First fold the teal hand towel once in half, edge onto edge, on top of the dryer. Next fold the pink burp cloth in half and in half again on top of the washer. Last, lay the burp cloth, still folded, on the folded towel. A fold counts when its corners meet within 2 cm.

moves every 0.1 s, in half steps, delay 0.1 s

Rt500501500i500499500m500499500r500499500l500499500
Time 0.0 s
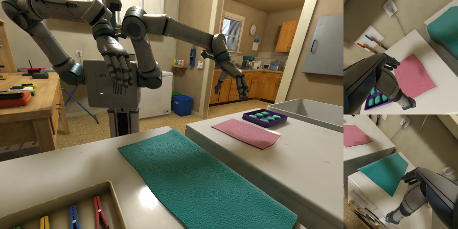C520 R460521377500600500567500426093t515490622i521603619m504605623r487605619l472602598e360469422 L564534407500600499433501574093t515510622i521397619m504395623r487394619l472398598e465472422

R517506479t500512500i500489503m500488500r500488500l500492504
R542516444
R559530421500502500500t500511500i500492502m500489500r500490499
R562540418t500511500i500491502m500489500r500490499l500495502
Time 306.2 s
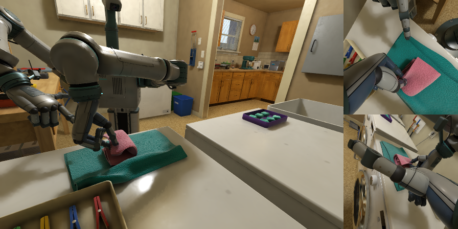C520 R418555350502600499598498483050t622515538i525632601m505529574r492526568l482529564e344480416 L465556338560576525565436541000t517460623i518446621m507467571r492471564l483469557e505515399

R500500500
hold
hold
hold
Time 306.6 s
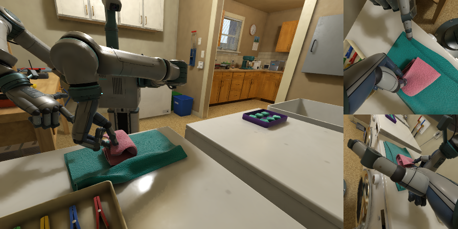C520 R418556350500600500599500486051t622515537i525632601m505529574r492526568l482529564e345480415 L465556338560576525565436541000t517460623i518446621m507467571r492471564l483469557e505515399

hold
hold
Rt497492510i501505495
Rt494488518
Rt494488517
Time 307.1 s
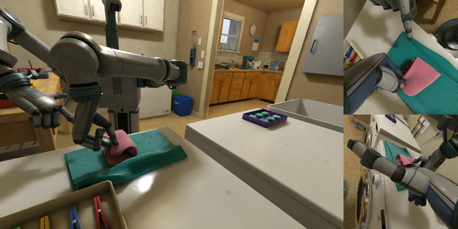C520 R418556350500600500599500485053t621513539i525633600m505529574r492526568l482529564e345480415 L465556338560576525565436541000t517460623i518446621m507467571r492471564l483469557e505515399

Rt493490517
Rt491490518
Rt489491519
Rt488492517
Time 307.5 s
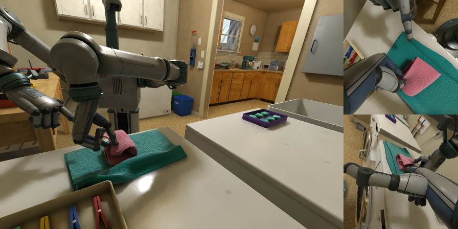C520 R418556350500600500599500485068t614500560i526637596m505529574r492526568l482529564e345480415 L465556338560576525565436541000t517460623i518446621m507467571r492471564l483469557e505515399

Rt488493516
Rt486493516
Rt482493517l502500500
Rt481494515
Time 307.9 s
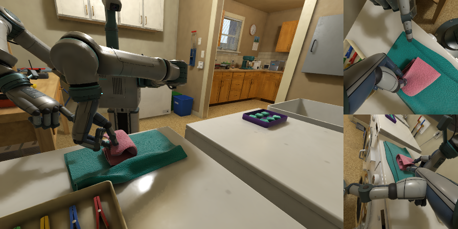C520 R418556350500600500599500485078t600490582i526637596m505529574r492526568l481529564e345480415 L465556338560576525565436541000t517460623i518446621m507467571r492471564l483469557e505515399

Rt480495513
Rt479496512
Rt477496512
Rt475497511
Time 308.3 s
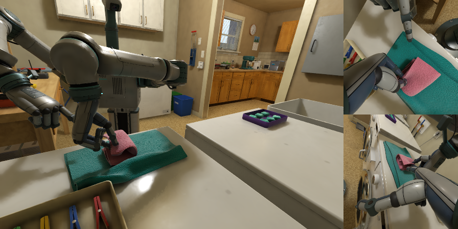C520 R418556350500600500599500485086t573482603i526637596m505529574r492526568l482528564e345480415 L465556338560576525565436541000t517460623i518446621m507467571r492471564l483469557e505515399

Rt474498509
Rt478500506
hold
Rt494500501
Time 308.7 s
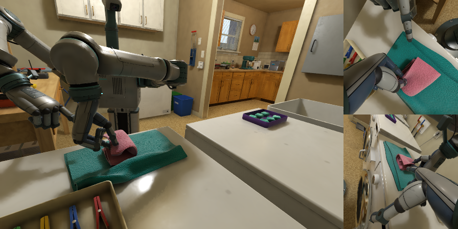C520 R418556350500600500599500485090t541479616i526637596m505529574r492526568l482528564e345480415 L465556338560576525565436541000t517460623i518446621m507467571r492471564l483469557e505515399

hold
hold
R505506505500504498500 L500498500
R511512510499510496500 L500496500
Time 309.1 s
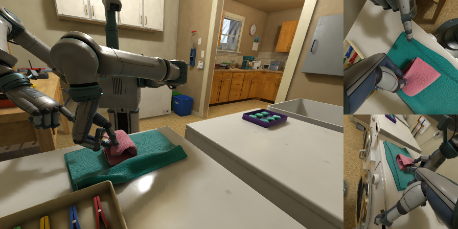C520 R418556350500600500599500485089t536479617i526637596m505529574r492526568l482528564e345480415 L465556338560576525565436541000t517460623i518446621m507467571r492471564l483469557e505515399

R514516513499512496500 L500496500
R514516513500510498500 L502496500
R513514511500510498500 L502496500
R513514511499510496500 L502496500
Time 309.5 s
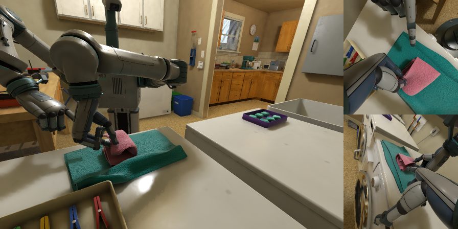C520 R421559353502600499597497477089t536479617i526637596m505529574r492526568l482528564e345479416 L466555338560576525565436541000t517460623i518446621m507467571r492471564l483469557e505515399

R511514512499510496500 L502496500
R511514512499510496500 L500494500
R511514512497510497500 L500496500
R511512510497510497500 L500496500
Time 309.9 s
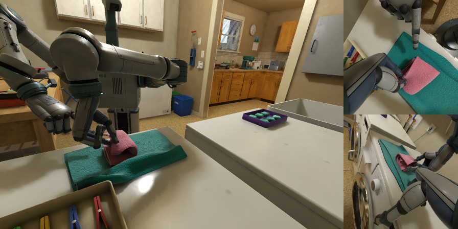C520 R424562355505600498595494470089t536479617i526637596m505529574r492526568l482528564e345478417 L466554338560576525565436541000t517460623i518446621m507467570r492471564l483469557e505514399

R511512510500508498500 L502496500
R511512510500508498500
R511512510499508496500 L501498498i502518493
R511510510500508498500
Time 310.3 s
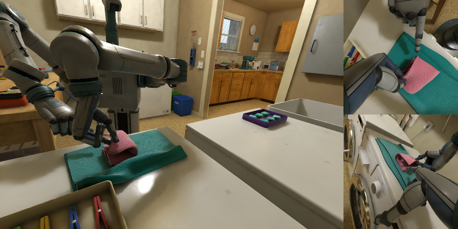C520 R426565357507600497593492463089t536479617i526637596m505529574r492526568l482528564e347477418 L466553337560576525565436541000t516460623i518446621m507467570r492471564l483469557e505514399

R505506505 L500498500500502500500
Lt502479491
R500500500500500498500
hold
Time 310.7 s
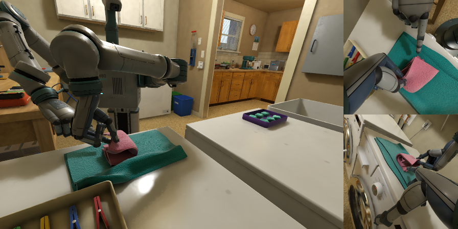C520 R427566358507600496592492461089t536479617i526637596m505529574r492526568l482528564e348476418 L466553337560576524565436540000t516460623i517447620m507467570r492471564l483469557e505514399

Lt502479491
hold
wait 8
R501506498
R505512495
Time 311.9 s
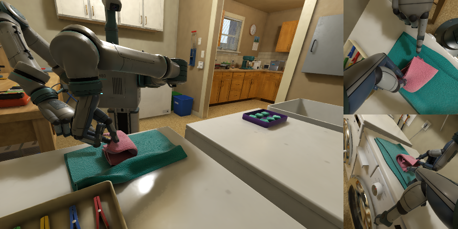C520 R427566358508600496592491461089t536479617i526637596m505529574r492526568l482528564e347476418 L466553337560576524565436540000t516459623i517447620m507467570r492471564l483469557e505514399

R507514494
R507512494
R507510496
R508510500
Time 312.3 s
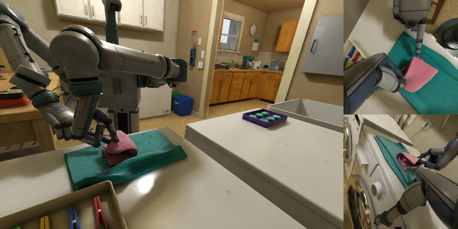C520 R428569357508600496592491461089t536479617i526637596m505529574r492526568l482528564e348478416 L466553337560576524565436540000t516459623i517447620m507467570r492471564l483469557e505514399

R509508502
R509506502
R508502500
R506500500
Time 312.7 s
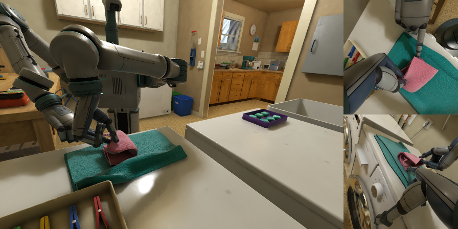C520 R430570357508600496592491461089t536479617i526637596m505529574r492526568l482528564e350478414 L466553337560576524565436540000t516459623i517447620m507467570r492471564l483469557e505514399

R507500502
R507500504
R507500504
R505498503
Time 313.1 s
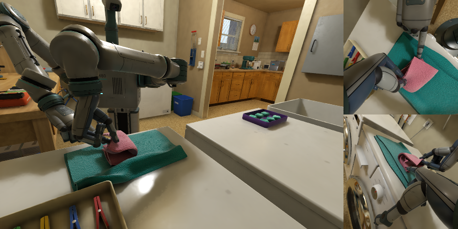C520 R432571358508600496592491461089t536479617i526637596m505529574r492526568l482528564e351478414 L466553337560576524565436540000t516459623i517447620m507467570r492471564l483469557e505514399

R502496501
R502494501
R502494500
R500492500
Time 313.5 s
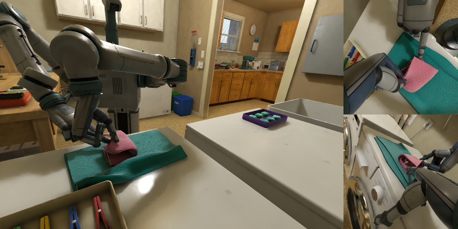C520 R432570358508600496592491461089t536479617i526637596m505529574r492526568l482528564e351477414 L466553337560576524565436540000t516459623i517447620m507467570r492471564l483469557e505514399

R500492500
R500492500
hold
hold
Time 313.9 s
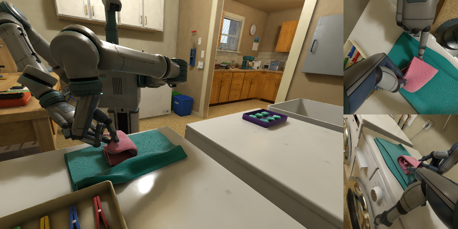C520 R432568358508600496592491461089t536479617i526637596m505529574r492526568l482528564e351477415 L466553337560576524565436540000t516459623i517447620m507467570r492471564l483469557e505514399

hold
R495502497
R492504494
R490506494502502500500
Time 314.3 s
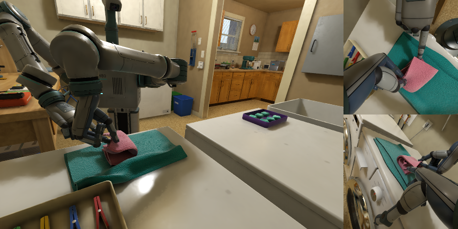C520 R432568358508600496592491461089t536479617i526637596m505529574r492526568l482528564e351477415 L466553337560576524565436540000t516459623i517447620m507467570r492471564l483469557e505514399

R490506494
R495508497
R498510499
R500512500
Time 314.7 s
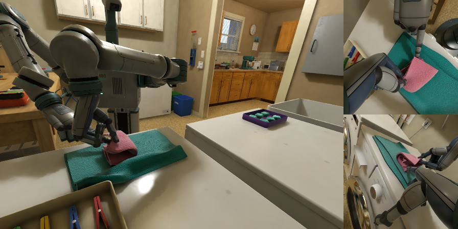C520 R431570357508600497591491460089t536479617i526637596m505529574r492526568l482528564e350478414 L466553337560576524565436540000t516459623i517447620m507467570r492471564l483469557e505514399

R502510501
R505506503
R505504503
R505502503
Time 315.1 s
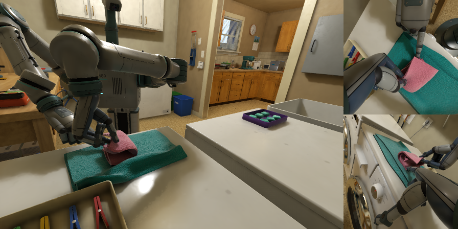C520 R431571357508600497591491460089t536479617i526637596m505529574r492526568l482528564e350479413 L466553337560576524565436540000t516459623i517447620m507467570r492471564l483469557e505514399

R505500505
R507500504
R507500502
hold
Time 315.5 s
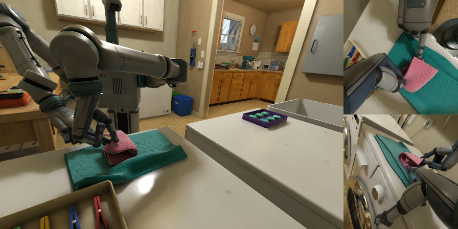C520 R432572358508600497591491460089t536479617i526637596m505529574r492526568l482528564e351478413 L466553337560576524565436540000t516459623i517447620m507467570r492471564l483469557e505514399

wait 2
R500498502
R502496501498498500500
R502494501
R502494501
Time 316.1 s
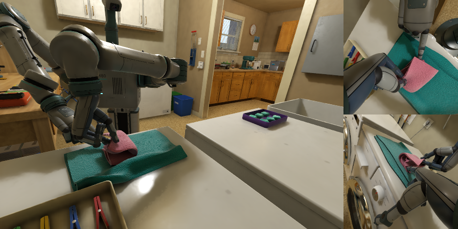C520 R433571358508600497591491461089t536479617i526637596m505529574r492526568l482528564e352478414 L466553337560576524565436540000t516459623i517447620m507467570r492471564l483469557e505514399

R504496501
hold
R504496499
R504496499
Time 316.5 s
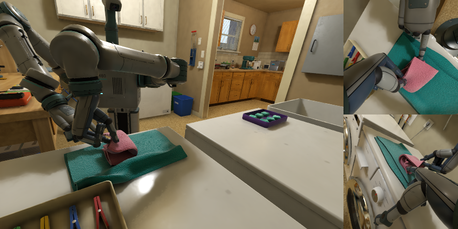C520 R433570359508600496592491461089t536479617i526637596m505529574r492526568l482528564e352477414 L466553337560576524565436540000t516459623i517447620m507467570r492471564l483469557e505514399

R504494501
R502494501
R502494500
R501494498
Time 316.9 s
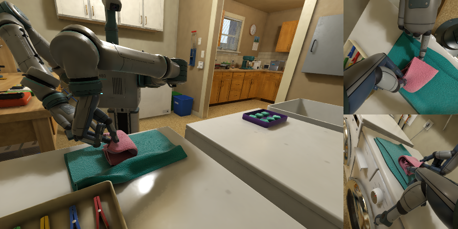C520 R434569359508600496592491461089t536479617i526637596m505529574r492526568l482528564e353477414 L466553337560576524565436540000t516459623i517447620m507467570r492471564l483469557e505514399

hold
R500498500
hold
hold
R498500499
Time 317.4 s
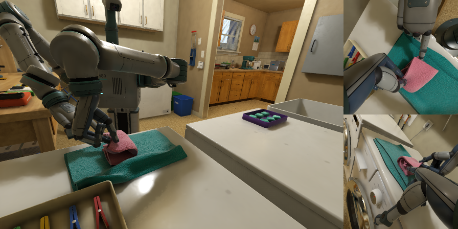C520 R434568358508600496592491461089t536479617i526637596m505529574r492526568l482528564e353476415 L466553337560576524565436540000t516459623i517447620m507467570r492471564l483469557e505514399

R493498496
R490498494502500500500
R492498494
R492500494
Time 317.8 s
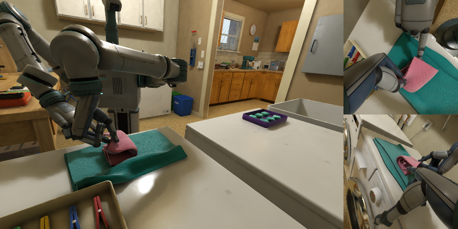C520 R433568358508600497592491461089t536479617i526637596m505529574r492526568l482528564e352477415 L466553337560576524565436540000t516459623i517447620m507467570r492471564l483469557e505514399

R492500494
R492500494
R492500494
R492502494
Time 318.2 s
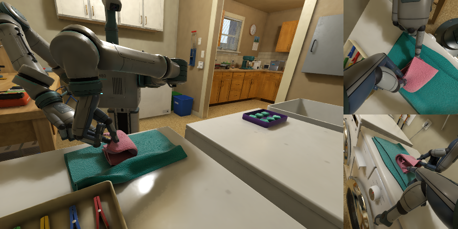C520 R431568356508600497592491461089t536479617i526637596m505529574r492526568l482528564e351478414 L466553337560576524565436540000t516459623i517447620m507467570r492471564l483469557e505514399

R493502496
R495500497
hold
hold
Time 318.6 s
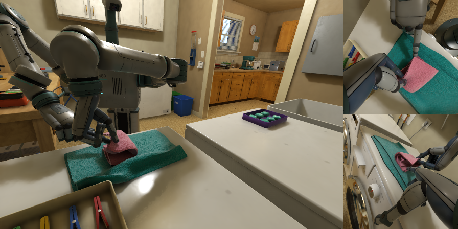C520 R430568355508600497592491461089t536479617i526637596m505529574r492526568l482528564e350478414 L466553337560576524565436540000t516459623i517447620m507467570r492471564l483469557e505514399

hold
R503500505
R506498509
R509498510498502500500
R509498510
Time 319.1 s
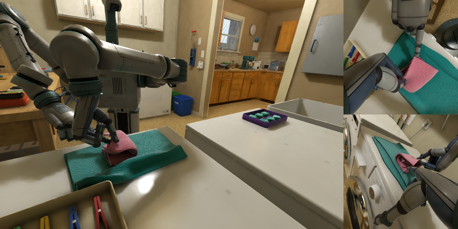C520 R431568356508600497592491461089t536479617i526637596m505529574r492526568l482528564e350478415 L466553337560576524565436540000t516459623i517447620m507467570r492471564l483469557e505514399

R509500510
R508500508
R510500508
R510500508
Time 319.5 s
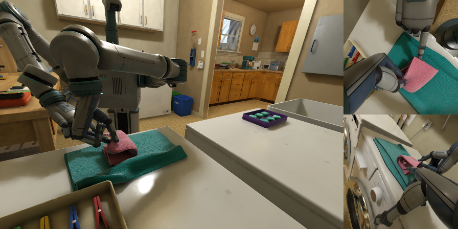C520 R433568358508600496591491460089t536479617i526637596m505529574r492526568l482528564e352476415 L466553337560576524565436540000t516459623i517447620m507467570r492471564l483469557e505514399

R510500508
R508502506
R505504505
R505506505
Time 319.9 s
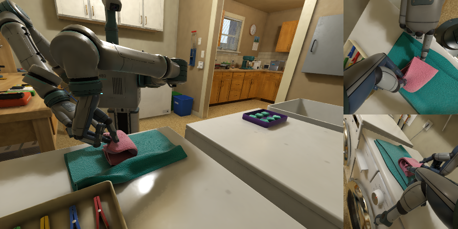C520 R435568360508600496591491460089t536479617i526637596m505529574r492526568l482528564e353476416 L466553337560576524565436540000t516459623i517447620m507467570r492471564l483469557e505514399

R505508503
R502508500
R500508500
R498506500
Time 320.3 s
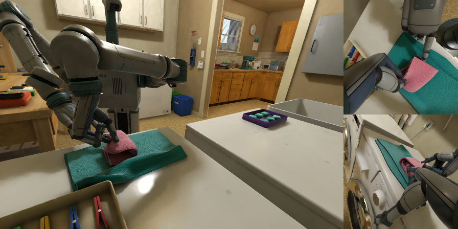C520 R436570360508600496591491460089t536479617i526637596m505529574r492526568l482528564e354476415 L466553337560576524565436540000t516459623i517447620m507467570r492471564l483469557e505514399

R500506500
R500506500
hold
hold
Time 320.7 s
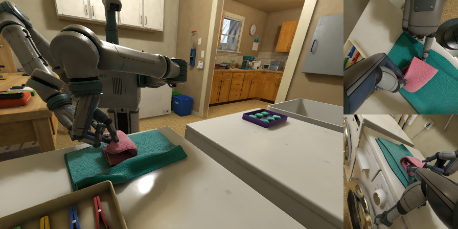C520 R435571360508600496591491460089t536479617i526637596m505529574r492526568l482528564e354477414 L466553337560576524565436540000t516459623i517447620m507467570r492471564l483469557e505514399

hold
R498500499
R497500497
R497500495
R495500495
R495502495
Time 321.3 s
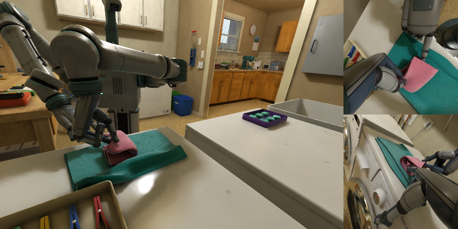C520 R435571360508600496591491460089t536479617i526637596m505529574r492526568l482528564e353477414 L466553337560576524565436540000t516459623i517447620m507467570r492471564l483469557e505514399

R495502495
hold
R497500497500498500500
R495500495
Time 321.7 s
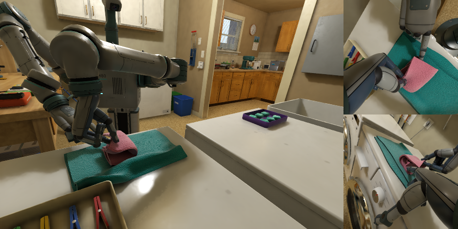C520 R434571359508600496591491460089t536479617i526637596m505529574r492526568l482528564e353477414 L466553337560576524565436540000t516459623i517447620m507467570r492471564l483469557e505514399

R495500495
hold
hold
hold
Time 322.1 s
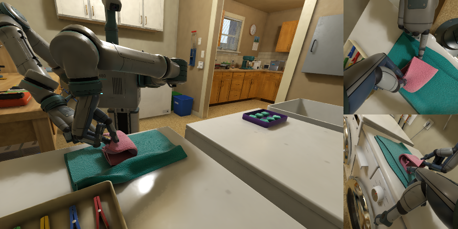C520 R433571358508600496592491461089t536479617i526637596m505529574r492526568l482528564e352478413 L466553337560576524565436540000t516459623i517447620m507467570r492471564l483469557e505514399

R500500498
R497500495
R497500495
R497500495
R497500495
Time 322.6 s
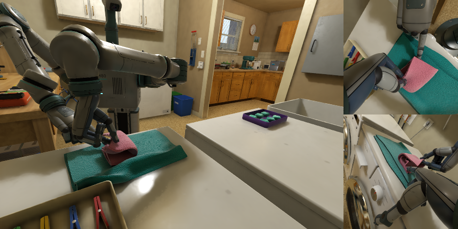C520 R433571357508600496592491461089t536479617i526637596m505529574r492526568l482528564e352478413 L466553337560576524565436540000t516459623i517447620m507467570r492471564l483469557e505514399

R497502495
R497502497
R497500497
R497500495502502500500
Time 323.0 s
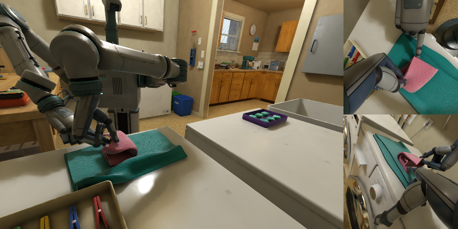C520 R432571356508600496592491461090t536479617i526637596m505529574r492526568l482528564e351479413 L466553337560576524565436540000t516459623i517447620m507467570r492471564l483469557e505514399

R497500495
R497500497500500500500
hold
hold
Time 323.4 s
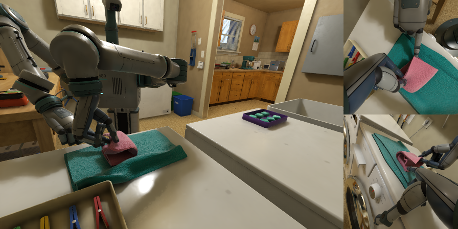C520 R431571356508600497591491460090t536479617i526637596m505529574r492526568l482528564e351479412 L466553337560576524565436540000t516459623i517447620m507467570r492471564l483469557e505514399

R500498500
R500494500
R500490498
R498490499
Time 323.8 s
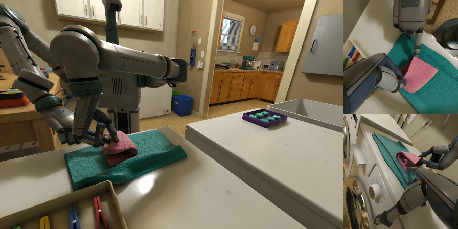C520 R431571356508600497592491461090t536479617i526637596m505529574r492526568l482528564e351479413 L466553337560576524565436540000t516459623i517447620m507467570r492471564l483469557e505514399

R494492501
R490492502
R488492503
R485494506
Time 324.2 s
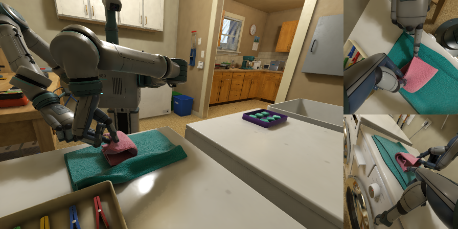C520 R430569356508600497591491461090t536479617i526637596m505529574r492526568l482528564e350478414 L466553337560576524565436540000t516459623i517447620m507467570r492471564l483469557e505514399

R481494507
R479494505
R477494506
R475492506
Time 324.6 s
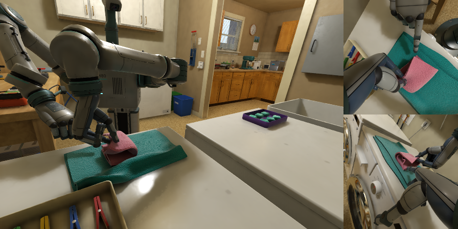C520 R426567357508600497591491461090t536479617i526637596m505529574r492526568l482528564e346478417 L466553337560576524565436540000t516459623i517447620m507467570r492471564l483469557e505514399

R473492507
R471494507
R468494506
R467496508
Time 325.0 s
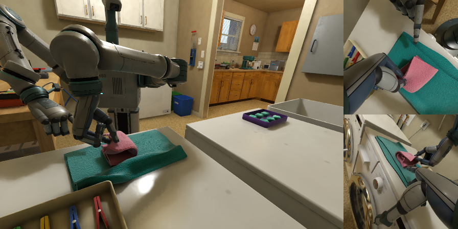C520 R420566358508600497591491461090t536479617i526637596m505529574r492526568l482528564e342478420 L466553337560576524565436540000t516459623i517447620m507467570r492471564l483469557e505514399

R479498505
hold
hold
hold
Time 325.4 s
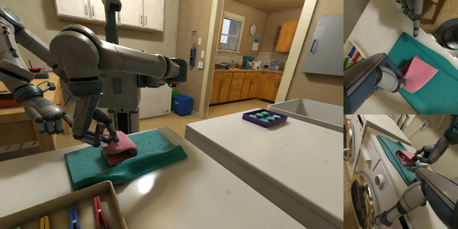C520 R416565359508600497591491461090t536479617i526637596m505529574r492526568l482528564e338478423 L466553337560576524565436540000t516459623i517447620m507467570r492471564l483469557e505514399

L495502497502498500500
L491504496503498497500
L490508494503498497500
L492510494503498497500
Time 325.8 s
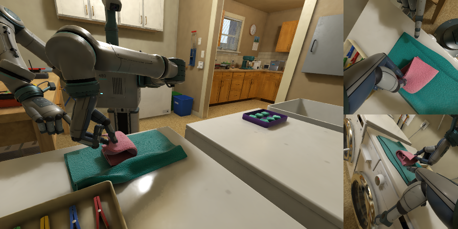C520 R416565359508600497591491461090t536479617i526637596m505529574r492526568l482528564e338478423 L465553337561575526564434540000t516459623i517447620m507467570r492471564l483469557e503514399

L497512497505498497500
L498512499505498497500
L498510499503498497500
L498510499503498497500
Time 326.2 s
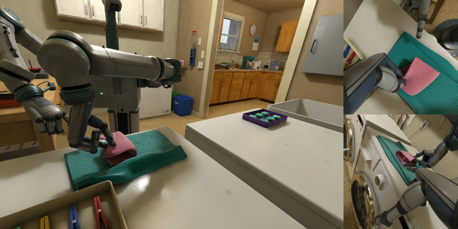C520 R416565359508600497591491461090t536479617i526637596m505529574r492526568l482528564e338478423 L464555336562573530562432538000t516459623i517447620m507467570r492471564l483469557e500514397

L498510499503498497500
L500510498503498497500
hold
hold
